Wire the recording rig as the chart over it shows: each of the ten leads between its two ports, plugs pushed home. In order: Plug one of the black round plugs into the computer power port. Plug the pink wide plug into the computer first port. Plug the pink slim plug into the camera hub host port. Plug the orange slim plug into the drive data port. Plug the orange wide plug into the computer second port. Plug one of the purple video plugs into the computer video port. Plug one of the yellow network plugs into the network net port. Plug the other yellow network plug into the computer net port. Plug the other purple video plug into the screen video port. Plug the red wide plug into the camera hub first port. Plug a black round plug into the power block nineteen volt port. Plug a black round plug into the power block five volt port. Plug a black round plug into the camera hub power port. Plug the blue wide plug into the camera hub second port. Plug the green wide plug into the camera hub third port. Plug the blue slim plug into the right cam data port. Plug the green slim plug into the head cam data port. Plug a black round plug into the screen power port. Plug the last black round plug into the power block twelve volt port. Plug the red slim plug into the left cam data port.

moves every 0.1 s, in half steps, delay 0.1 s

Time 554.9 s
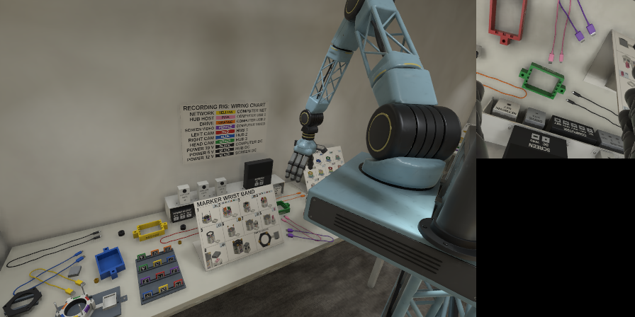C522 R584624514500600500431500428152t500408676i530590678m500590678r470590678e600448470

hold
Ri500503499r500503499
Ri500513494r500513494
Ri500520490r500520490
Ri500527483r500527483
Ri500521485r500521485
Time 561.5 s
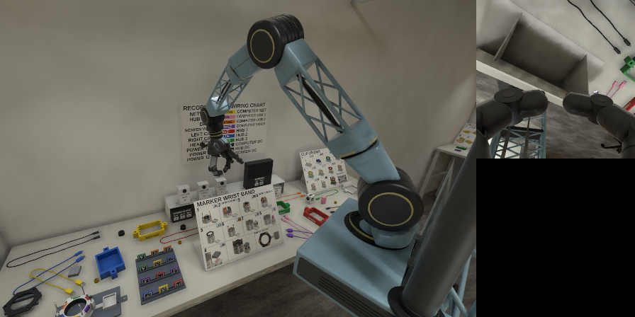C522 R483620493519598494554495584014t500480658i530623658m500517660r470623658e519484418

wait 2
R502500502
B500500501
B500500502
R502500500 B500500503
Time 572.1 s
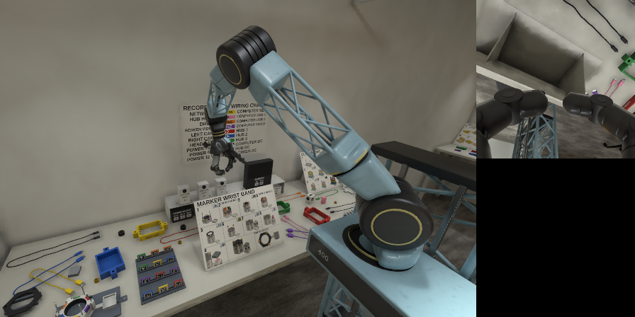C522 R486621496519598494556494583014t500480658i530623658m500517660r470623658e500496403

hold
R505552503498504498500t500502500m500498500
R512604509499506494500t500505500m500495500
R516632514498508491500
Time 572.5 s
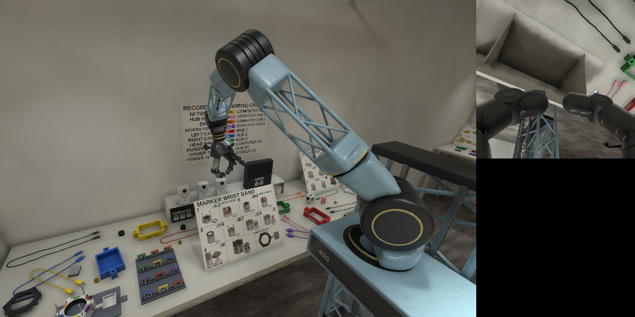C522 R487628496520598493557495582012t500481658i530623658m500516660r470623658e499498405

R514628511497508493500t500504500m500495500
R516624510499508494500t500504500m500495500
R514622511501508494500m500495500
R512624509499508494500t500504500m500495500
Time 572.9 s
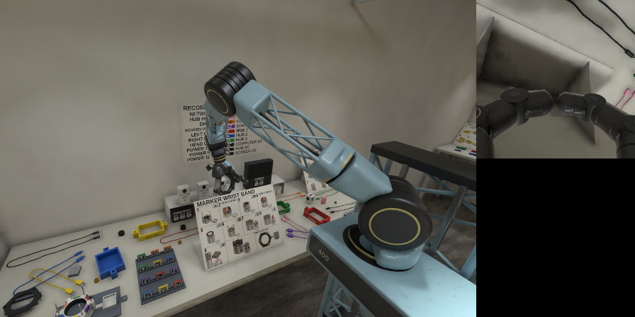C522 R490652498525596490561493579002t500485658i530623658m500511660r470623658e491516415

R515622507499508496500t500504500m500497500
R517622506499508496500t500500499m500499499
R519618506501506496500t500505497i500499500m500491495r500499500
R514606503501506496500t500511493i500497503m500481488r500497503
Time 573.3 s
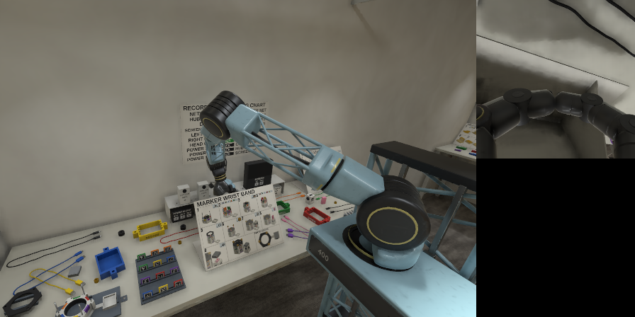C522 R493682501529595486566491575000t500488658i530623658m500508660r470623658e486536424

R510588500500504498500t500517488i500494505m500473480r500494505
R509570498500502500500t500517488i500493505m500473479r500493505
R507554497t500517488i500492506m500473479r500492506
R503542497t500517489i500492506r500492506
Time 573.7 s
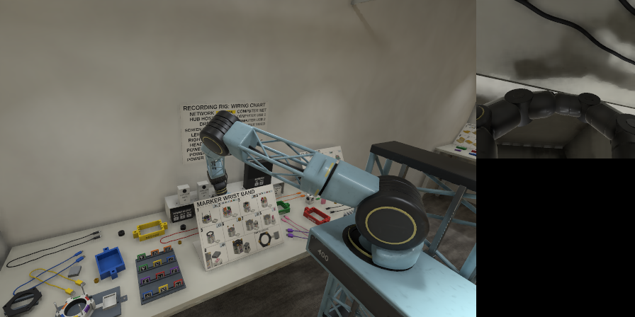C522 R496700501531594485567490573000t500489657i530615665m500506659r470614665e485552429

R503534497i500492505m500473480r500492505
R502518498i500495503r500495503
R502506500
Ri500493504r500495502
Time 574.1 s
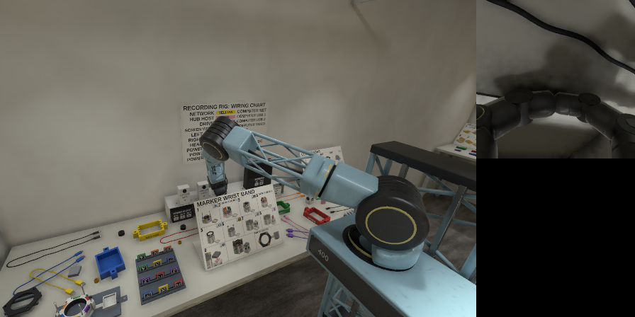C522 R496705500531594486567489573000t500490657i530610669m500506659r470606671e485557430

Ri500492505r500495503
Ri500492505r500494503
R500502498i500492505r500494503
Rr500496502
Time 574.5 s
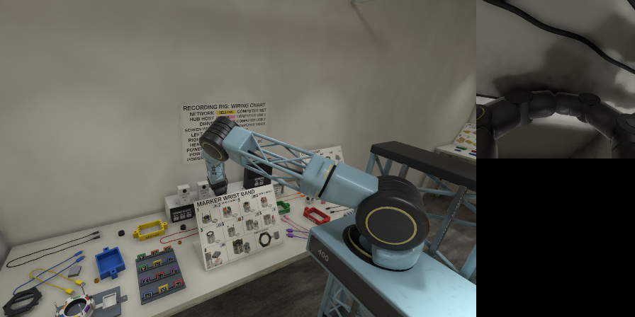C522 R496705500531594487567488573000t500490657i530609669m500506659r470601673e484557430

R500502498r500496501
Ri500493504r500497501
R504502491
R508502483
R511502478i500492505
R511502478r500499500
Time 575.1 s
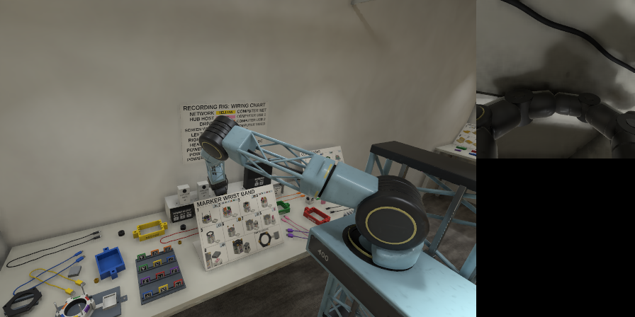C522 R497705499531594487567488573000t500490657i530609669m500506659r470595676e484556429

R511502478
R511502478i500493504
R511502478i500494504
R511502478i500494504
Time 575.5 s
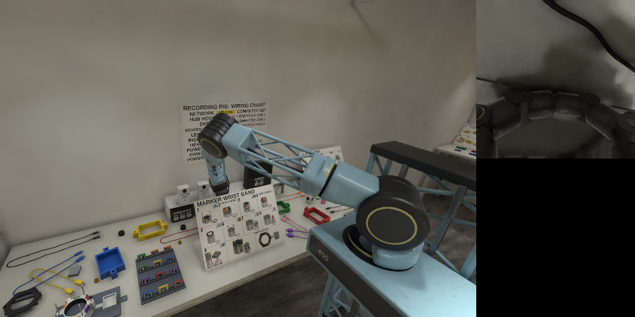C522 R499705495531594487567488574000t500490657i530609670m500506659r470594676e483554427

R511502478
R510502480i500496502
R507502485i500497502
Ri500496502
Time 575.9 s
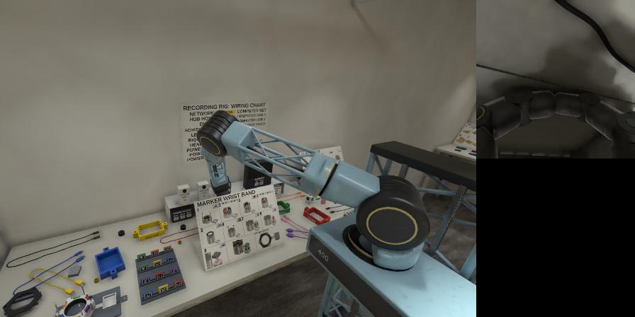C522 R501705491531594487567488574000t500490657i530609670m500506659r470595676e483551426

Ri500494503
Ri500495503
Ri500492505
R501502496
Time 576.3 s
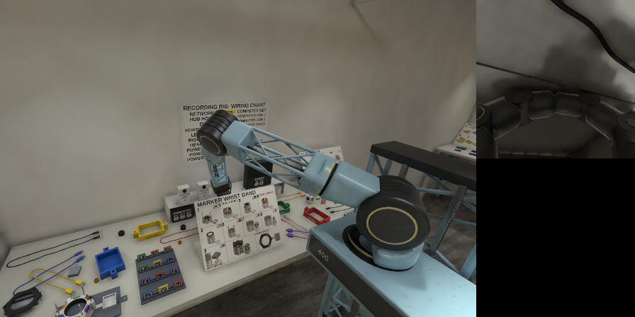C522 R501705491531594487567489574000t500490657i530609669m500506659r470595676e483551426

R501502496498502500500t500516489i500494503m500474480r500500501
R501500496500502498500t500510493i500499500m500483487r500505498
R499500496500502498500t500499499i500505496m500499497r500514493
Rt500492501i500513491m500510501r500522487
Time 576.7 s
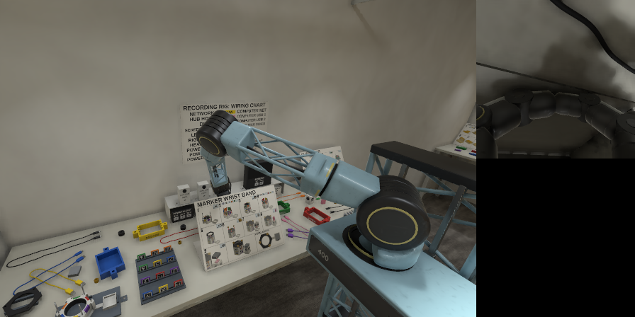C522 R501705491532594487567487573000t500490657i530607670m500506659r470596676e482551425

R500498500500500500500t500492501i500515489m500510501r500517490
Ri500511491r500515489
Rt500494502m500504501
hold
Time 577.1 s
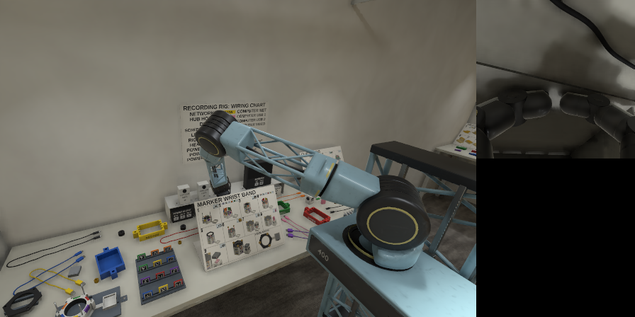C522 R501705490532594487567487573009t500483657i530622659m500515660r470618663e482551424

Rr500504496
Rt500497502
R500502498t500497502r500504497
R500504500r500505496
Rr500503497
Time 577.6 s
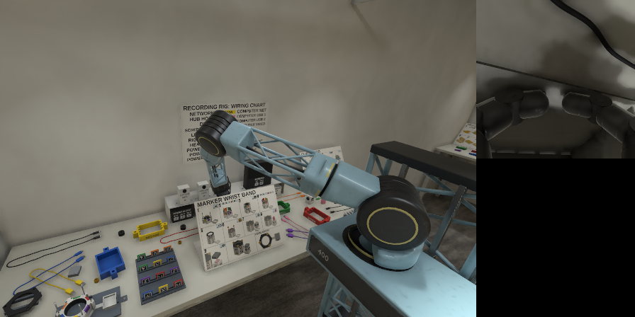C522 R501705490532594487567487573012t500481657i530624657m500517660r470622660e482551424

R500504498
R504504491r500501499
R508504483
R510504480
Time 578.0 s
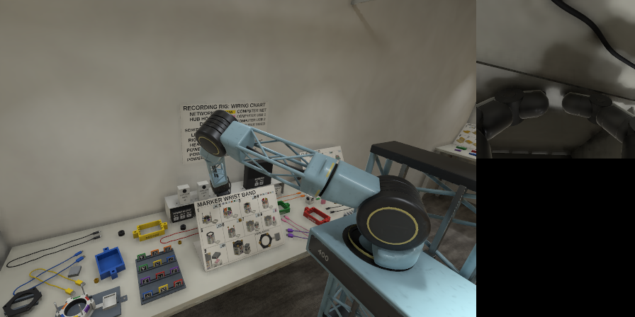C522 R501705490532594487567487573012t500481657i530624657m500517660r470622659e482551424

R510504480t500497503
R510504482
R510506482
R507506487r500501499
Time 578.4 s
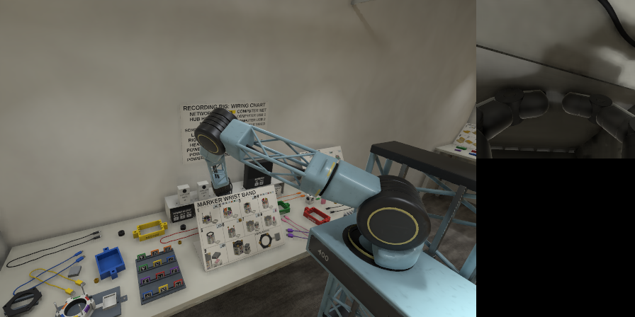C522 R503705487532594487567487573012t500481657i530624657m500517660r470624658e482549423

hold
Rr500502498
hold
R502504498t500496504
R498498508
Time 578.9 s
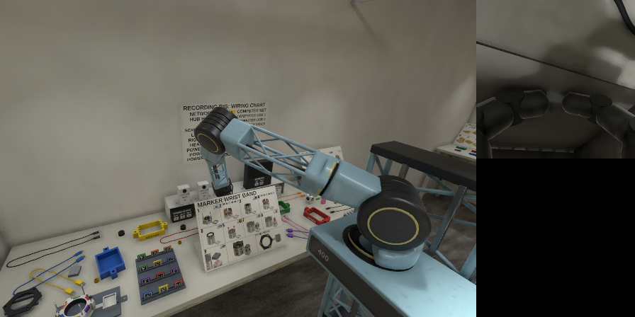C522 R503705485532594487567487573012t500481657i530624657m500517660r470624658e482548423

R492494519r500502497
R485494534500500498500
R483498543r500503497
R483502543t500502498
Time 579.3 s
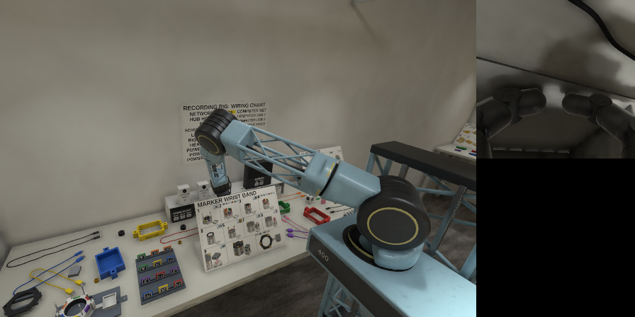C522 R501704490532594487567487573015t500478661i530624657m500517660r470622660e482550424

R486506538t500503497
R493510525500500500500
R499512512
R502508502
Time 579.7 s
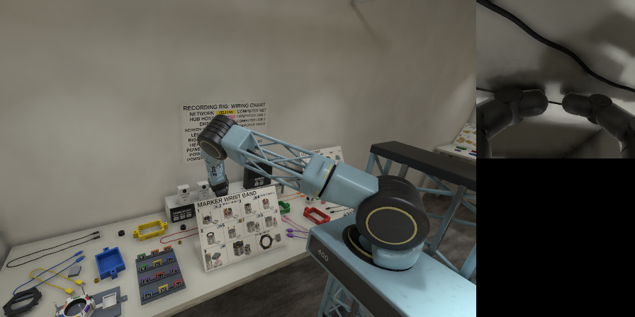C522 R499705497533594487567487573013t500480658i530624657m500517660r470623659e483555427

R500504500
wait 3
Rt500499501
R500502498t500499502
R504502491
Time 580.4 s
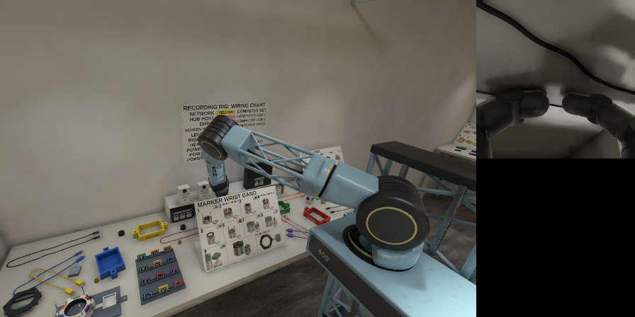C522 R499705497532594487567487573012t500481657i530624657m500517660r470623659e483556428

R510502482
R513502476
R513502476
R513502476t500498502
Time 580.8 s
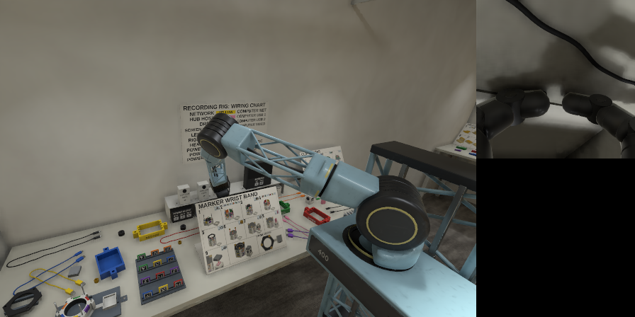C522 R500705494532594487567487573011t500482658i530624657m500517660r470623659e483554427

R511502476
R511502476
R511502476
R511502476t500497502
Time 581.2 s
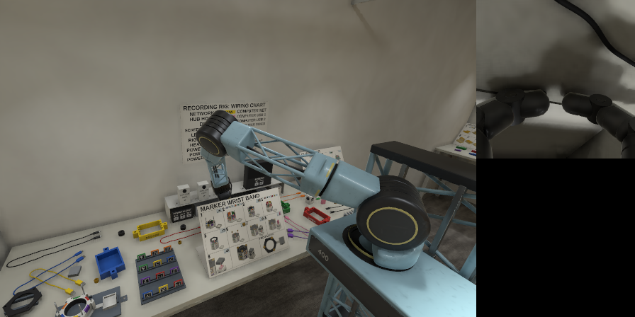C522 R503705490532594487567487573012t500481658i530624657m500517660r470623659e482551425

R511502478
R507502485
Rt500498501
hold
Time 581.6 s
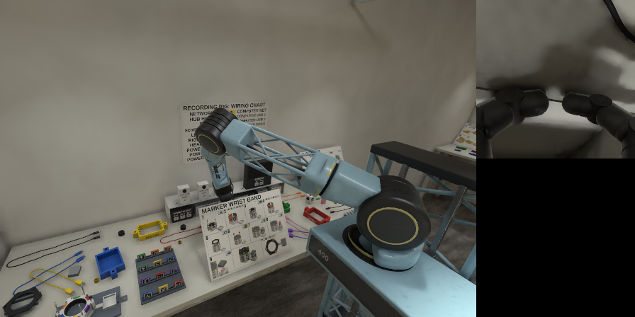C522 R504705486532594487567487573012t500481658i530624657m500517660r470623659e482549424

hold
R501504494
R505502487
R510502480500498500500
R511502476
R511502476500500500500t500498501
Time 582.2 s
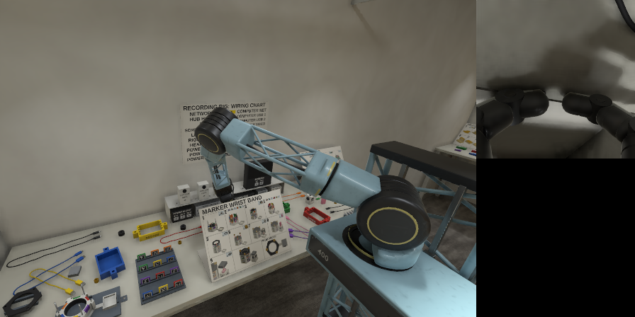C522 R505705485532594487567487573012t500481658i530624657m500517660r470623659e482548423

R511502476
R513502476
R513502476
R511502478
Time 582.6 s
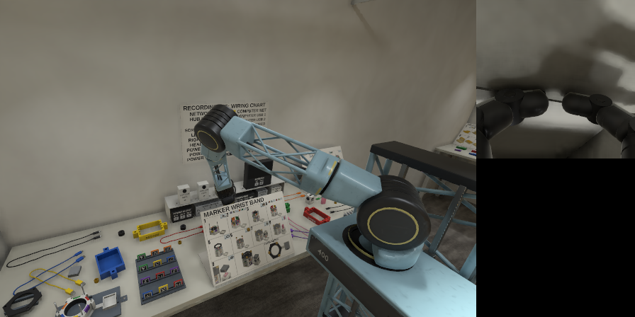C522 R507705480532594487567488573013t500481658i530624657m500517660r470623659e482546422

R507502485
hold
hold
R500500500
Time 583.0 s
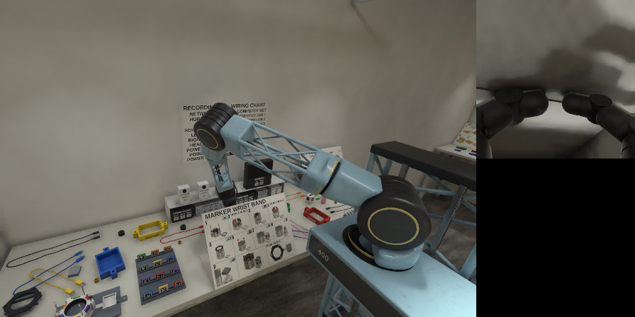C522 R509705477532594487567487573013t500480658i530624657m500517660r470623659e482545421

R496486507
R492470517t500498500m500501500
R489456522t500500499
R492448527500494500500t500501499
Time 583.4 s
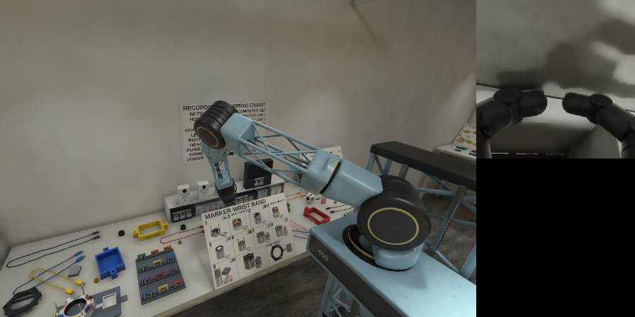C522 R508701480532594487567487573015t500479659i530624657m500517660r470623659e482543421

R508440539502472502500
R524434548503448503500
R534434552503436505500
R533438554503434505500r500503497
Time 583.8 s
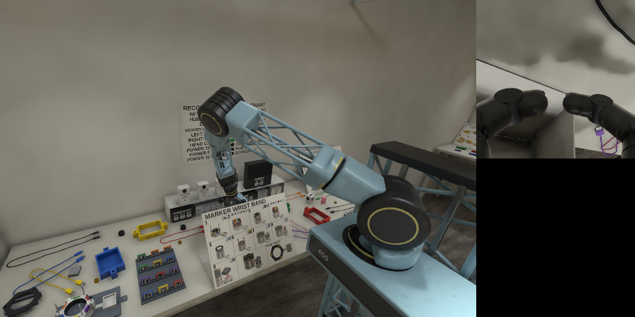C522 R510688489532595497546487588014t500480658i530624657m500518660r470623659e485533420

R535450555503434505500
R534462552503434507500
R536478551501434506500
R538490551501434506500
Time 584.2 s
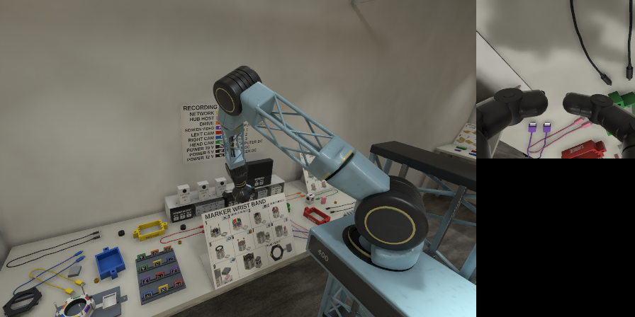C522 R517678501525596513498487599014t500480658i530624657m500518660r470623659e496518425

R534504550501438506500
R532514550500442508500e588482576
R530520549498444508500e588494576
R529524545497446505500e592502575
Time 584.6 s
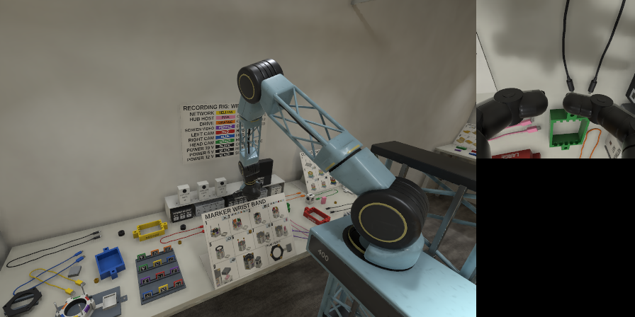C522 R524680512513597522454487588014t500480658i530624657m500518660r470623659e513511440

R529526545497448505500e598508576
R529526545497448505500e605512575
R529526545496450507500e609516572
R522520533497464505500
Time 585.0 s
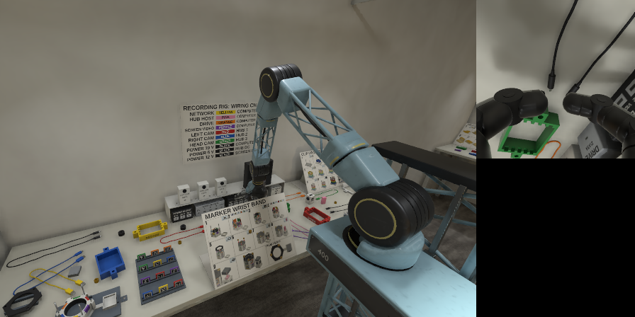C522 R530685522502598522424487563014t500480658i530624657m500518660r470623659e532513455

hold
hold
hold
hold
